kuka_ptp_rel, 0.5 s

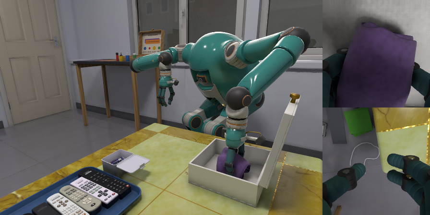R joints 116 38 -67 118 82 -100 84, 416 17 127, -1 0 -100, 94 33 -1, 27, tips 0 -22 145, 12 22 146, -12 21 146. L joints 72 107 -61 90 -75 57 31, 481 553 28, 1 0 -100, 89 45 0, 30, tips 0 28 146, 12 -18 146, -12 -19 146. Torso joints 137. Base. Camera 965 977 413, -45 -85 -27, -88 48 -3

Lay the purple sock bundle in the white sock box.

R: PTP_REL {A1 0.00, A2 -0.02, A3 -0.01, A4 -0.05, A5 0.00, A6 0.00, A7 -0.02}
R: GRIP(26.7)
L: PTP_REL {A1 0.06, A2 -0.21, A3 0.01, A4 -0.19, A5 -0.09, A6 0.08, A7 0.01}
L: GRIP(84.7)
L: SET_thumb({thumb_x 0.0, thumb_y 29.1, thumb_z 1.2})
L: SET_index({index_x 0.0, index_y -37.2, index_z 3.0})
L: SET_middle({middle_x 0.0, middle_y -36.8, middle_z 2.1})
